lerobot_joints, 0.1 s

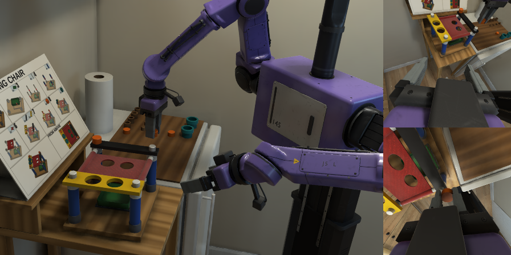R joints 161 -14 -21 128 41 -49 30, 386 -332 1074, 0 -1 -100, -83 -56 1, 28. L joints 118 57 60 120 -39 -33 -31, 474 46 1139, 20 -79 -57, -97 -24 0, 94. Torso joints 835. Base. Camera 1059 785 1735, -53 -72 -44, -82 56 7
{"right_j1.pos": 161.5, "right_j2.pos": -13.9, "right_j3.pos": -21.3, "right_j4.pos": 128.2, "right_j5.pos": 41.2, "right_j6.pos": -49.2, "right_j7.pos": 30.5, "right_grip.pos": 30, "left_j1.pos": 118.4, "left_j2.pos": 56.8, "left_j3.pos": 60.4, "left_j4.pos": 120.1, "left_j5.pos": -39.0, "left_j6.pos": -32.8, "left_j7.pos": -30.9, "left_grip.pos": 100, "t1.pos": 835.3, "forward.pos": 0.0, "left.pos": 0.0, "turn_left.pos": 0.0}

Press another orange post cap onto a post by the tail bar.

{"right_j1.pos": 159.8, "right_j2.pos": -14.5, "right_j3.pos": -18.2, "right_j4.pos": 126.3, "right_j5.pos": 42.7, "right_j6.pos": -48.8, "right_j7.pos": 32.9, "right_grip.pos": 0, "left_j1.pos": 118.4, "left_j2.pos": 56.8, "left_j3.pos": 60.4, "left_j4.pos": 120.1, "left_j5.pos": -39.0, "left_j6.pos": -32.7, "left_j7.pos": -30.9, "left_grip.pos": 100, "t1.pos": 835.3, "forward.pos": 0.0, "left.pos": 0.1, "turn_left.pos": 0.0}
